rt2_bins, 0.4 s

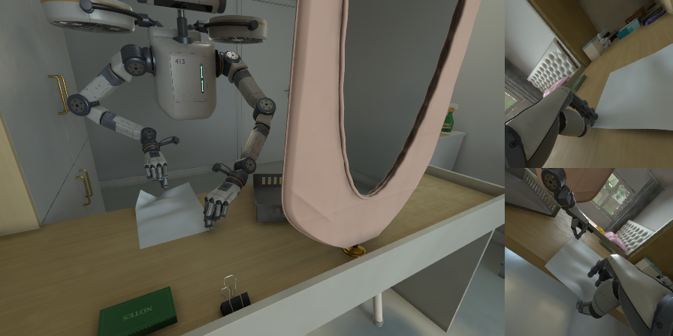R 213 -152 46, 31 2 -95, 95 4 31, 34, tips 15 13 124, 15 80 125, 6 44 75, -10 40 66, -21 39 60. L 484 -58 14, 22 -34 -91, -51 76 -41, 0, tips 16 -45 122, 25 -49 125, 6 -49 125, -10 -43 56, -22 -42 51. Camera 1089 -229 438, -83 43 -36, 45 89 2

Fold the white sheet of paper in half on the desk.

0 128 127 127 128 128 128 165 128 128 128 128 128 128 128 128 128 128 128 128 128 128 128 128 128 128 128 128 128 255 128 128 128 128 128 128 128 128 128 128 128 128 128 128 128
